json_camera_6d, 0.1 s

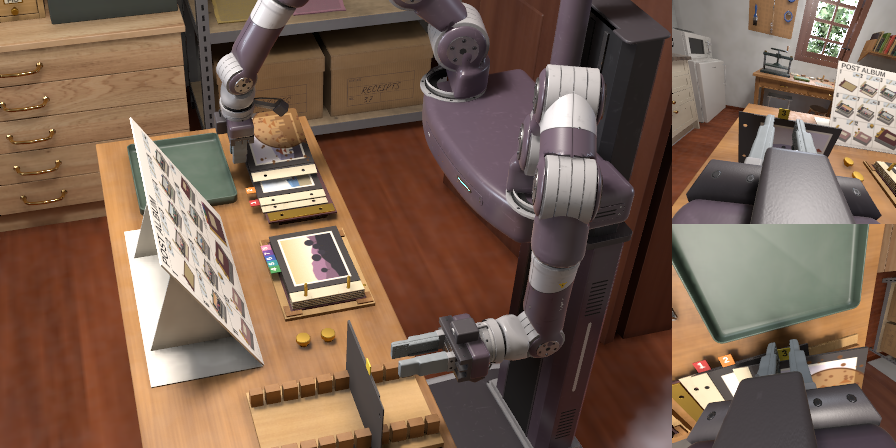R -204 -149 2094, -6 62 78, -26 -76 59, 18. L 101 204 1515, -97 16 -20, -26 -62 74, 28. Base. Camera 2129, 2 -78 -63
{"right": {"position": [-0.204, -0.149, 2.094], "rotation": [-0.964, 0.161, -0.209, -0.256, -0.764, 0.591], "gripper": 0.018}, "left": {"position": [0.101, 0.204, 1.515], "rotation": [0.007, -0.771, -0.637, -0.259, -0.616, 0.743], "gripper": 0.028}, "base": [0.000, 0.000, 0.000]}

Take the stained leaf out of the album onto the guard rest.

{"right": {"position": [-0.203, -0.150, 2.090], "rotation": [-0.965, 0.163, -0.207, -0.248, -0.832, 0.497], "gripper": 0.000}, "left": {"position": [0.101, 0.204, 1.515], "rotation": [0.008, -0.770, -0.638, -0.259, -0.618, 0.742], "gripper": 0.028}, "base": [0.000, 0.000, 0.000]}
